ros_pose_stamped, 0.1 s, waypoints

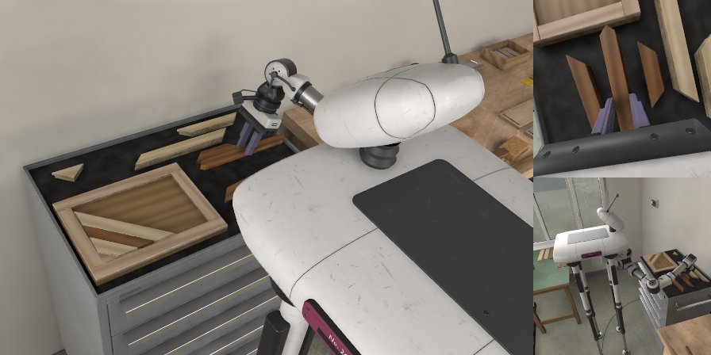R 700 -176 66, 1 35 -94, 100 0 1, 26. Base. Camera -195 521 978, 56 -49 -67, -57 -81 12
pose: {position: {x: 0.7000, y: -0.1756, z: 0.0659}, orientation: {x: -0.694, y: -0.697, z: -0.129, w: 0.124}}
gripper: {position: 0.0263}
base: {forward: 0.0000, left: 0.0000, turn_left: 0.000}

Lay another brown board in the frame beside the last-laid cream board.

pose: {position: {x: 0.6903, y: -0.1152, z: 0.0771}, orientation: {x: -0.731, y: -0.658, z: -0.129, w: 0.129}}
gripper: {position: 0.0003}
base: {forward: -0.0002, left: 0.0002, turn_left: 0.000}
